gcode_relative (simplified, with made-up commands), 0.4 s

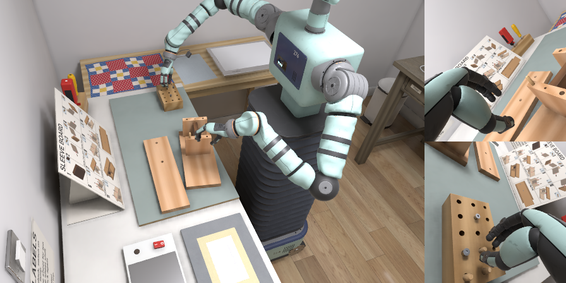R 417 -420 948, 0 0 -100, 71 70 0, 17, tips 13 25 105, 20 54 105, 5 54 105. L 408 80 1042, 26 -25 -93, -83 44 -35, 36, tips 13 -15 105, 18 -64 106, 4 -64 105. Base. Camera 721 860 1867, -28 -65 -70, -93 35 5

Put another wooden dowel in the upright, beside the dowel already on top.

T1 G91 G1 X-0.4 Y-0.2 Z-14.3 A0.0 B0.0 C0.0 S16.9
T2 G91 G1 X0.0 Y0.0 Z0.0 A0.0 B0.0 C0.0 S36.5
